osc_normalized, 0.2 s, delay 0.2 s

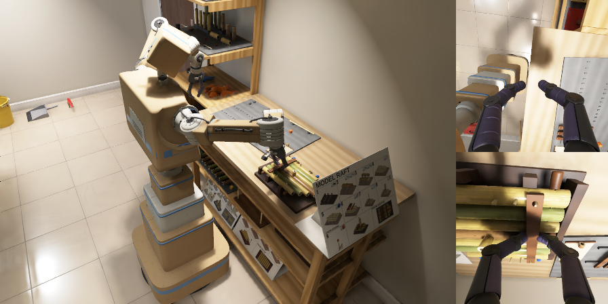R 422 -356 77, 32 2 -95, -4 100 1, 13, tips 0 -14 145, 0 15 146. L 310 289 190, -4 7 -100, 99 16 -3, 20, tips 0 19 146, 0 -18 146. Base. Camera -390 -1187 1010, 42 68 -60, 85 -53 1

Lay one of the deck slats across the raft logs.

[0.001, 0.010, 0.003, 0.000, 0.000, 0.000, 1.00, 0.000, 0.000, 0.000, 0.000, 0.000, 0.000, 0.000, 0.000, 0.000, 0.000, 0.000, 0.000, 0.68, 0.000, 0.000, 0.000, 0.000, 0.000, 0.000, 0.000, 0.000, 0.000]
